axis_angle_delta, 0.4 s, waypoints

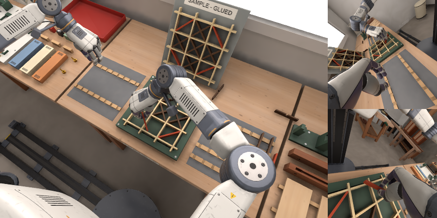R 466 60 72, -5 4 -100, -68 73 6, 0, tips 15 39 124, 16 55 126, 7 43 66, -9 40 59, -21 39 54. L 550 349 138, 0 0 -100, -2 100 0, 17, tips 15 -31 124, 24 -62 125, 6 -62 125, -10 -40 66, -21 -39 59. Camera 262 -196 740, 36 27 -89, 52 -85 -5

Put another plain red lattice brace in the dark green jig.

right position: 0.8 3.6 -1.7; rotation: 0.10 -0.16 -0.98 2.8; thumb: 0.2 1.0 -0.4; index: 0.2 -1.0 -0.4; middle: 0.0 0.0 0.0; ring: 0.0 0.0 0.0; little: 0.0 0.0 0.0
left position: 0.0 0.0 0.0; gripper: 1.7; thumb: 0.0 0.1 -0.1; index: 0.0 0.0 0.0; middle: 0.0 0.0 0.0; little: 0.0 0.0 0.0
